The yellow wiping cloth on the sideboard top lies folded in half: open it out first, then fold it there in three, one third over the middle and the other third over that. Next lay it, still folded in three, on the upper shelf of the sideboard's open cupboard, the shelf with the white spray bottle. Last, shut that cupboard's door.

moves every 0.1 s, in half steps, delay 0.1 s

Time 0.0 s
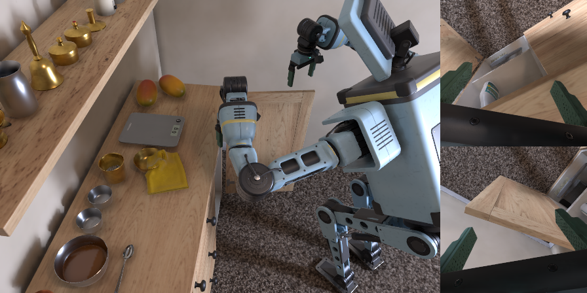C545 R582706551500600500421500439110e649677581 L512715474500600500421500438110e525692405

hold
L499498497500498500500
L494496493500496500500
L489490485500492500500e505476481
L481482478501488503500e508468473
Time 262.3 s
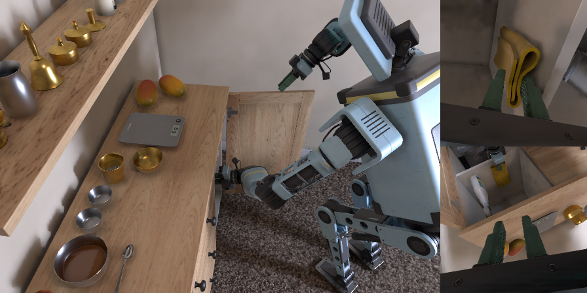C545 R555688512437576486489473404024e643663573 L483808503406531512531595496024e546745437

L525500497
L527498497
L528494494501500503500
L531488491e498498484
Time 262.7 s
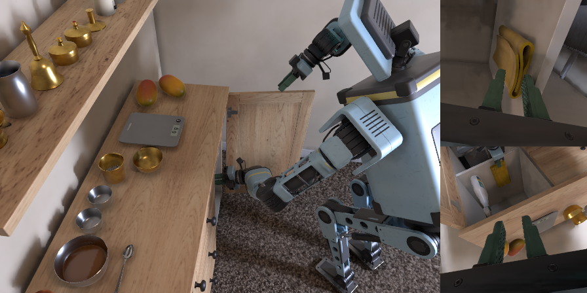C545 R555688512437576486489473404024e643663573 L489808502405530512530595496024e547745434

L534482490500500504500
L534474490500500506500
L533470487502500507500
L527464487501500509500
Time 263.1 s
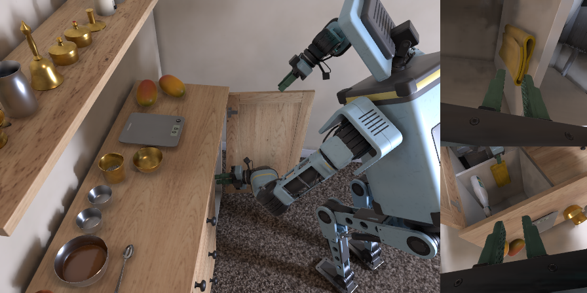C545 R555688512437576486489473404024e643663573 L496803500405527512527596497024e547745431

L520466488501500509500
L516472491
L509478493
L506486496
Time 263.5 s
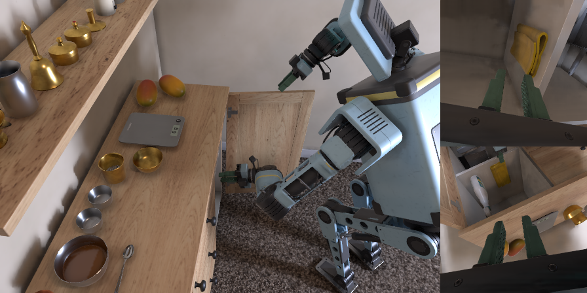C545 R555688512437576486489473404024e643663573 L500797498404523512523597497024e547744426

L503494499
hold
hold
hold
R498502506500502500476 L501494498499502502540e492494499
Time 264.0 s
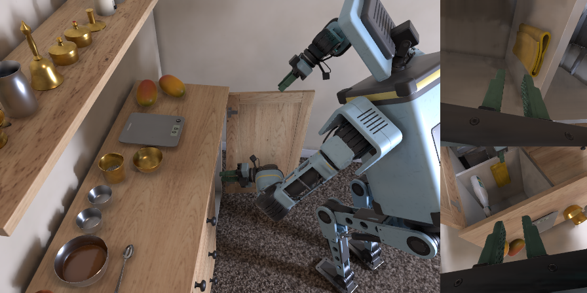C545 R555688512437576486489473404024e643663573 L500795498403523512523597497024e546743425

R497502514 L503490497499506502540
R493504523498502499500 L503486497501510503540
R493504529496502499500 L506482496501514503540
R492508538496502499500 L509476493501518503540
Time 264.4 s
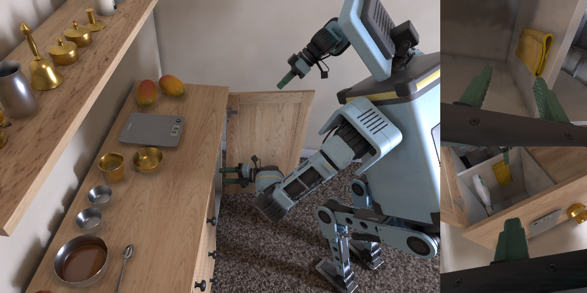C545 R554689516437576486488472405000e643664574 L501793497404521518521598496065e544741423

R490510543496502499500 L512472490501520503537
R488512549497502497500 L513470488501522503500
R487514551495502496500 L514466486500524504500
R484516552494504498500 L515464482500526504500
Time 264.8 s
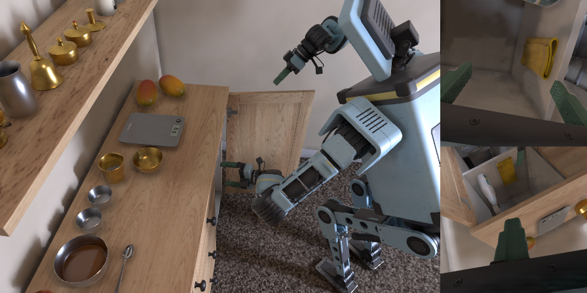C545 R551691527438577485485470406000e646668578 L504785494408519535518598493110e540733412

R487516551496504499500 L516466480501526503500
R487516551497502497500 L515466482501526503500
R487516551495502496500 L515466484501526503500
R486518553494504498500 L515468482501526503500
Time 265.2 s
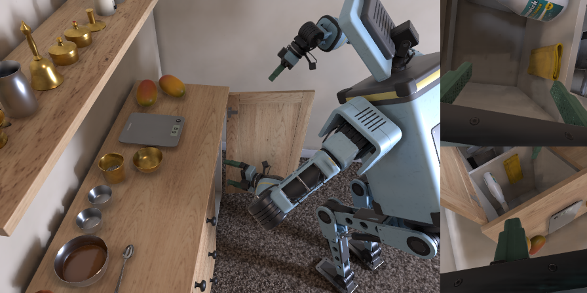C545 R548694536439578484483467407000e648671580 L507779491415517550515599491110e537725405

R486518553496504499500 L515468482501526503500
R486520553497504497500 L515468482502526501500
R487520551497502497500 L516470480502524501500
R487522551497502497500 L518468477501524503500
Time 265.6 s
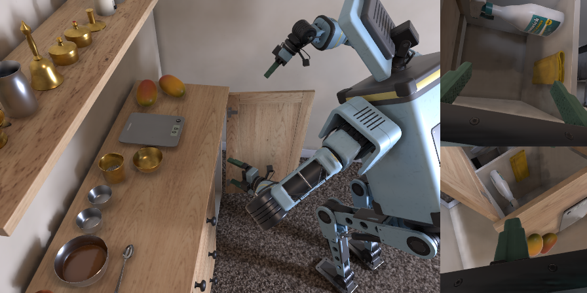C545 R545699548441579482480464409000e649675581 L511772487426516566512599490110e535713397

R488522549496504499500 L518466475501524503500
R486522548496504499500 L519464473502524501500
R484522547497502497500 L519460473502522501500
R484524547497502497500 L517454468502518501500
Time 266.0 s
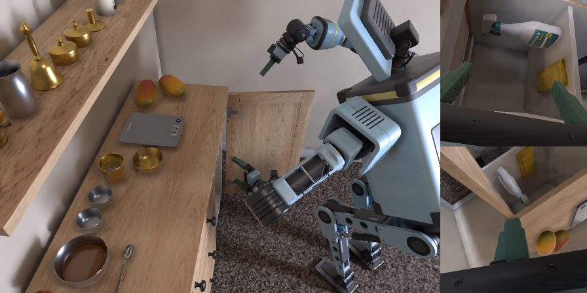C545 R542703559442579481478462410000e649678581 L515764481439515578509599489110e533699391

R486526548497504497500 L514450463502516501500
R488528547496504499500 L513448460501514503500
R490530543496504499500 L512450457501512503500
R492538538497504497500 L508450456502512501500
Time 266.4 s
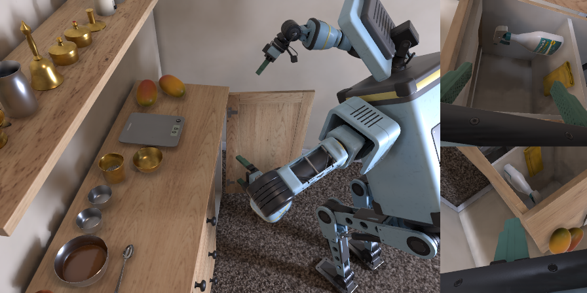C545 R539710570443580480475460412000e646682579 L519752472449513585507599488110e534678388

R495546530497504497500 L506452455502510501500e514430492
R498552523497504497500 L506452455502508501500
R498554516497502497500 L507450453504508501500
R498556510497502497500 L506452451502506501500
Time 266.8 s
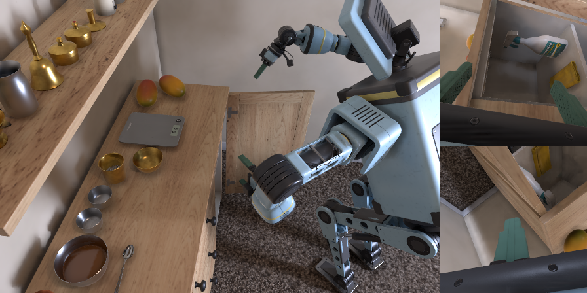C545 R539720575445581480472459413000e645685578 L520743463454512588506599489110e536666387

R499554504 L505452453502506501500
R499548497500502500500 L505456455
R499546491 L503460458502502501500
R499538485 L501464464
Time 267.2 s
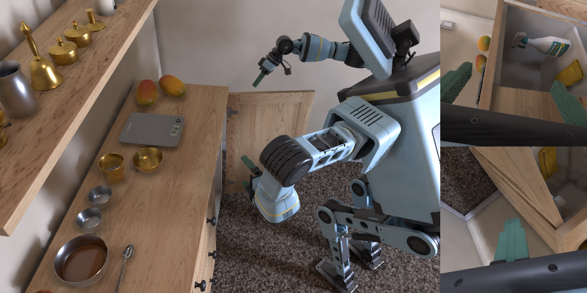C545 R538732575445581479470458414000e645692576 L521732451457511590505599490110e540649389

R501528481 L501472468502502501500
R502518484 L500480477
R503512486 L499488485
R501506492 L500494494
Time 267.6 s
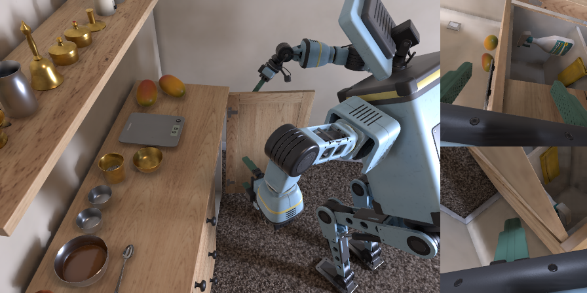C545 R538737571445581479470458414000e646695577 L521727446458511590505599491110e542644391

hold
hold
hold
R501500496
R500500494
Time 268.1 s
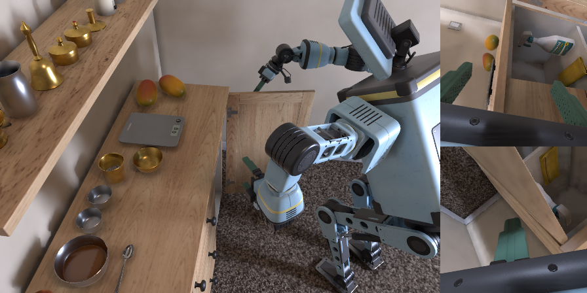C545 R538737571445581479470458414000e646695577 L521727446458510590505599491110e542644391

R501500492
R501500492
R500500494
R500500494
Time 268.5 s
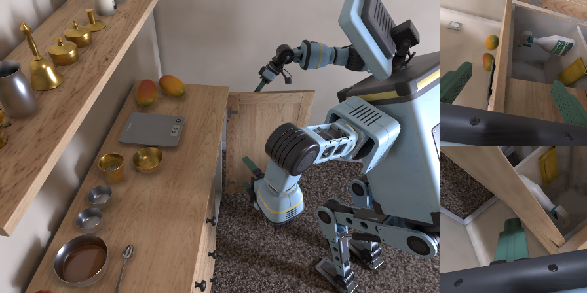C545 R539737569445581479470458414000e646695577 L521727446458510590505599491110e542644391

R501500492
R503500493
R501500492500502500500
R501500492
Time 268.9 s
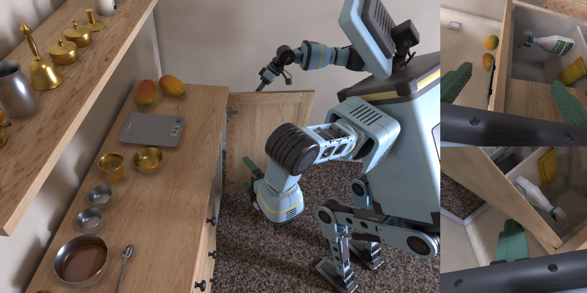C545 R539737567445581480470458415000e646695577 L521727446458510590505599491110e542644391

R501500487500502500500
R502498484497502501500
R503498482497502501500
R502500479499504502500
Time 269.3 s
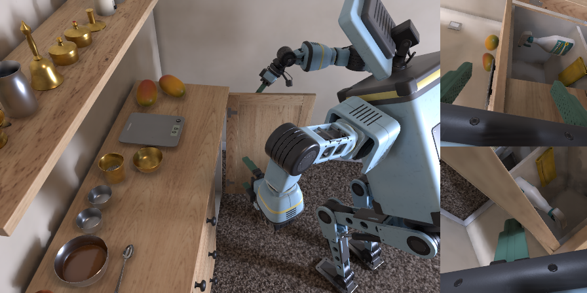C545 R539737564444581480468457415000e647696578 L521727446458510590505599491110e542644391

R500500478
R499502476499502502500
R497502475499504502500
R497500475499504502500
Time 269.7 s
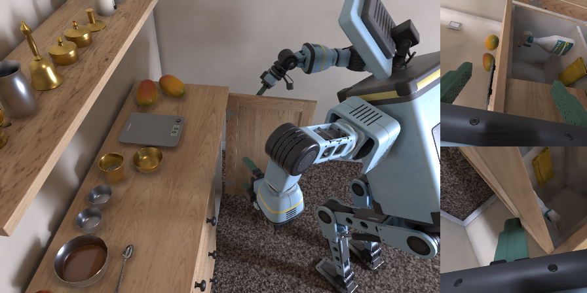C545 R539737559442580482467457416000e647696578 L521727446458510590505599491110e542644391

R495500474499502504500
R494500476499502504500
R496500477499502504500
R495498479499502504500
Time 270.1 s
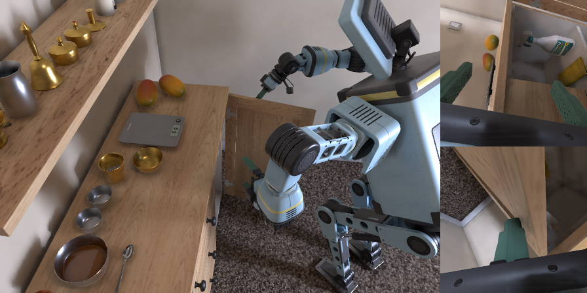C545 R538737554440578482466455417000e647696577 L521727446458510590505599491110e542644391

R493500478499502504500
R492500477500502504500
R490500477500502504500
R490500477498502506500
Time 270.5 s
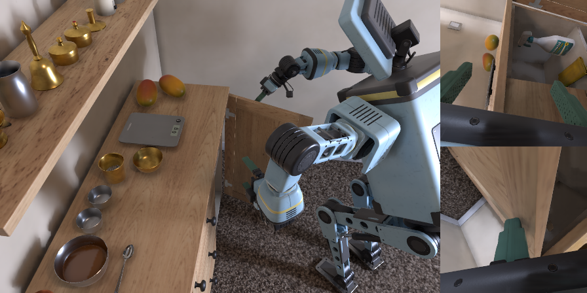C545 R536737550437576483466454418000e646697577 L521727446458510590505599491110e542644391

R490500477498502506500e494498498
R490500481500502504500
R488498482500500506500
R488498482500500506500
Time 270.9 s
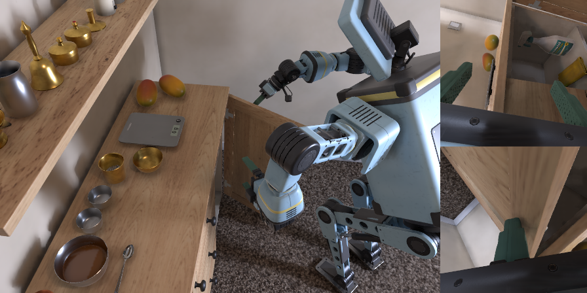C545 R534737545434573484467452419000e644697575 L521727446458510590505599491110e542644391

R488500482498502506500
R488500480498502506500
R486500482499500508500
R486500482499500508500
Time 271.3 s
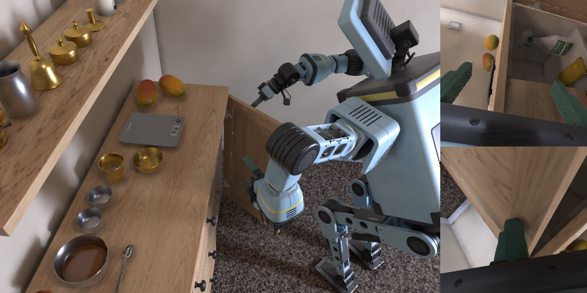C545 R531737541430569484469450419000e643699574 L521727446458510590505599491110e542644391

R486500482499500508500
R485500483499500508500
R482500485499500508500
R482500487501500509500
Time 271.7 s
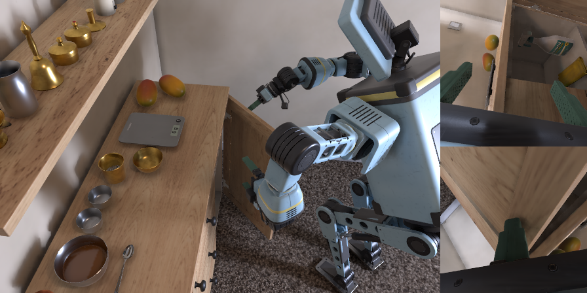C545 R527737538426565484472447420000e641700571 L521727446458510590505599491110e542644391

R483502487501500509500
R483502487498500510500
R481500488498500510500
R480500490500500511500
